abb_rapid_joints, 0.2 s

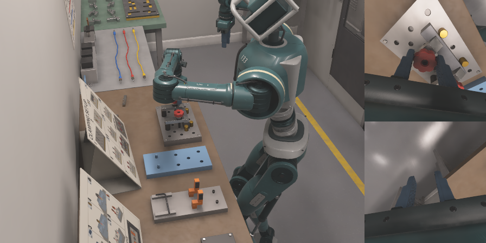R joints 115 91 -87 134 -70 110 -125, 267 -348 227, 0 0 -100, 15 99 0, 35. L joints 94 13 -96 95 93 -85 144, 419 -12 104, 0 0 -100, -89 46 0, 41. Torso joints 424. Base. Camera -68 1483 1108, 24 -78 -58, -96 -27 -3
T_ROB_R: MoveAbsJ [114.9,91.0,-86.8,134.4,-69.8,110.1,-124.6], vmax, fine, tool0;
T_ROB_R: g_MoveTo 35.4;
T_ROB_L: MoveAbsJ [94.0,13.4,-95.9,95.5,93.4,-84.6,144.5], vmax, fine, tool0;
T_ROB_L: g_MoveTo 40.8;
Set_torso [424.3];
Set_base [0.0,0.0,0.0];

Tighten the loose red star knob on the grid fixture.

T_ROB_L: MoveAbsJ [93.6,13.4,-95.4,95.5,93.0,-85.0,132.5], vmax, fine, tool0;
T_ROB_L: g_MoveTo 29.6;
Set_base [-0.1,0.1,0.0];
